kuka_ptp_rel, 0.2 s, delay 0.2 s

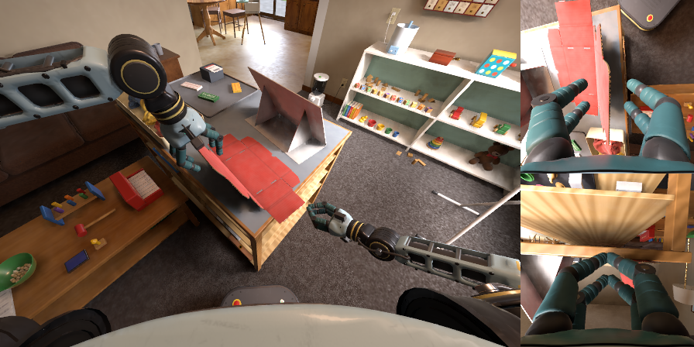R joints -9 79 -46 119 -113 -14 66, 387 -203 837, 65 63 -42, -71 70 -7, 0, tips 19 -5 130, 19 4 131, -19 6 131, -19 -3 131. L joints 117 48 -102 114 107 -78 10, 440 123 1090, 12 -17 -98, -57 79 -21, 52, tips 19 34 131, 19 -34 131, -19 -34 131, -19 34 131. Torso joints 718. Base. Head -3 53. Camera 128 -5 1414, 60 -3 -80, -5 -100 0

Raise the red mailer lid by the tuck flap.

R: PTP_REL {A1 -2.18, A2 -12.94, A3 2.64, A4 -7.29, A5 -13.54, A6 -6.78, A7 4.94}
L: PTP_REL {A1 -0.99, A2 -0.51, A3 -0.67, A4 -0.33, A5 -1.02, A6 1.06, A7 0.05}
L: GRIP(52.5)
